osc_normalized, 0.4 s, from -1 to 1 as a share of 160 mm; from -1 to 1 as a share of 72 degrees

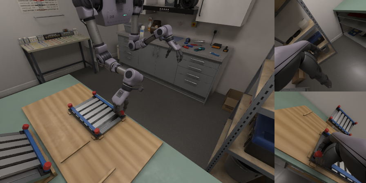R 438 -337 69, 0 0 -100, -1 -100 0, 17, tips 15 30 124, 22 64 125, 5 61 125, -11 40 63, -27 38 56. L 410 260 214, 0 0 -100, -100 0 0, 96, tips 15 12 123, 26 -105 124, 5 -106 125, -16 -106 122, -40 -102 103. Base. Camera 870 -701 634, -53 61 -60, 75 66 2

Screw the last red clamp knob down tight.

[0.002, -0.002, -0.001, -0.001, -0.001, -0.147, 0.94, -0.002, -0.004, 0.003, 0.000, 0.000, 0.000, 0.000, 0.007, 0.006, -0.001, 0.000, -0.027, 0.000, 0.000, -0.014, 0.000, 0.000, 0.000, 0.000, 0.000, 0.000, -1.00, 0.000, 0.000, 0.000, 0.000, 0.000, 0.000, 0.000, 0.000, 0.000, 0.000, 0.000, 0.000, 0.000, 0.000, 0.000, 0.000, 0.000, 0.000]
